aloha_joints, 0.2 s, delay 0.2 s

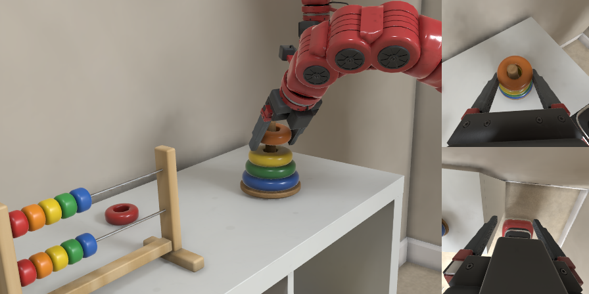R joints -55 25 20 6 10 -33 18, 633 86 148, 0 0 -100, 0 -100 0, 80. L joints 46 6 15 23 71 -31 118, 507 427 97, 60 -30 -74, -45 -89 0, 66. Torso joints 750. Camera -67 1191 384, 65 -70 -30, -74 -67 -4
[0.803, 0.113, 0.268, 0.408, 1.237, -0.549, 2.068, 0.83, -0.955, 0.428, 0.343, 0.098, 0.180, -0.578, 0.318, 1.00, 0.750]

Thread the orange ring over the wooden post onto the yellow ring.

[0.801, 0.114, 0.267, 0.405, 1.236, -0.551, 2.066, 1.00, -0.951, 0.429, 0.340, 0.096, 0.177, -0.576, 0.318, 1.00, 0.750]
